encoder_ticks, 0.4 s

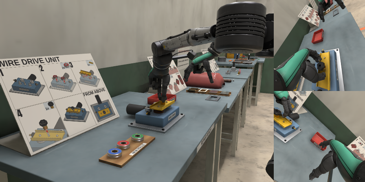R joints 90 45 -77 119 -123 81 -119, 492 -65 137, 0 0 -100, 98 22 0, 96, tips 15 -12 123, 24 105 124, 6 106 125, -10 40 67, -21 39 60. L joints 118 65 -115 103 110 -47 -23, 524 214 102, 0 1 -100, -60 80 0, 45, tips 15 -17 124, 24 -77 125, 6 -77 126, -10 -40 66, -22 -39 59. Torso joints 234. Base. Camera 57 1016 319, 58 -79 -20, -80 -59 0
3077,2556,1173,3406,649,2970,696,96,15,-12,123,24,105,124,6,106,125,-10,40,67,-21,39,60,3396,2785,736,3226,3300,1516,1790,45,15,-17,124,24,-77,125,6,-77,126,-10,-40,66,-22,-39,59,234,0,0,2048

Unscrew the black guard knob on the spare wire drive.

3085,2557,1180,3408,657,2977,694,96,15,-12,123,23,106,124,6,106,125,-10,40,66,-21,39,60,3288,2637,849,2954,3574,1186,1139,45,15,-17,124,24,-77,125,6,-77,126,-10,-40,66,-22,-39,60,228,0,0,2048
